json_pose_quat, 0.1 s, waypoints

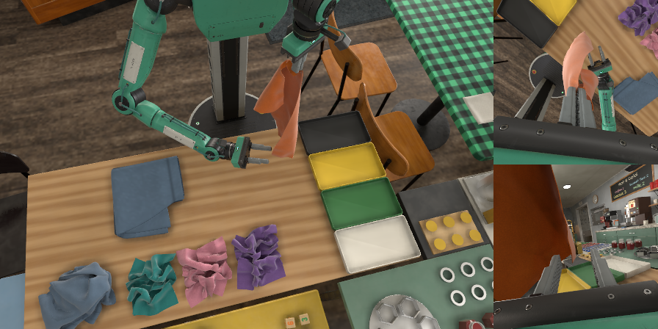R 547 -3 199, 44 86 26, 89 -46 0, 42. L 493 60 596, 0 0 -100, 50 -86 0, 2. Base. Camera 1034 -239 1293, -39 13 -91, 25 97 3
{"right": {"position": [0.547, -0.003, 0.199], "rotation": [0.414, -0.519, -0.316, -0.678], "gripper": 0.042}, "left": {"position": [0.493, 0.060, 0.596], "rotation": [0.002, -0.966, -0.260, 0.002], "gripper": 0.002}, "base": [0.000, 0.000, 0.000]}

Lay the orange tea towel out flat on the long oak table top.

{"right": {"position": [0.559, 0.019, 0.207], "rotation": [0.414, -0.519, -0.318, -0.677]}, "left": {"position": [0.494, 0.060, 0.596], "rotation": [0.002, -0.968, -0.253, 0.002], "gripper": 0.003}}
